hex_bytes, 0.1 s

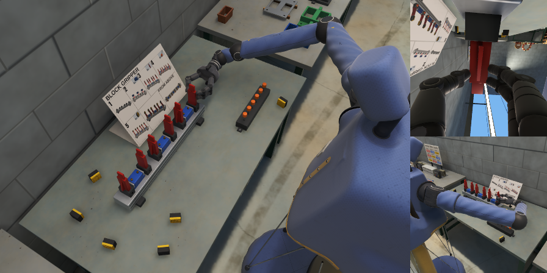R -48 1196 1097, -50 0 -87, 87 1 -50, 34, tips 0 -29 176, 15 28 178, -15 27 178. Base. Camera 1379, 0 82 57, 100 0 0

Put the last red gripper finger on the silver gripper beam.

813809801800800800E0A800800800800800800800800800800800800
